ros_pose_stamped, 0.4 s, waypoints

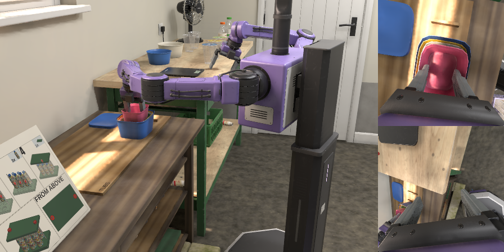R 438 -248 985, 41 9 -91, -69 -62 -38, 94. L 628 161 853, 13 -28 -95, -95 -32 -4, 58. Base. Camera -513 1414 1411, 53 -77 -35, -83 -56 -1
right_pose: {position: {x: 0.4380, y: -0.2484, z: 0.9849}, orientation: {x: -0.883, y: 0.417, z: -0.170, w: 0.132}}
right_gripper: {position: 0.0940}
left_pose: {position: {x: 0.6276, y: 0.1614, z: 0.8530}, orientation: {x: 0.801, y: -0.579, z: 0.137, w: 0.075}}
left_gripper: {position: 0.0585}
base: {forward: 0.0000, left: 0.0000, turn_left: 0.000}

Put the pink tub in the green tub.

right_pose: {position: {x: 0.4380, y: -0.2480, z: 0.9850}, orientation: {x: -0.883, y: 0.416, z: -0.171, w: 0.133}}
left_pose: {position: {x: 0.6277, y: 0.1615, z: 0.8063}, orientation: {x: 0.800, y: -0.581, z: 0.136, w: 0.066}}
left_gripper: {position: 0.0619}
base: {forward: 0.0001, left: 0.0000, turn_left: 0.000}
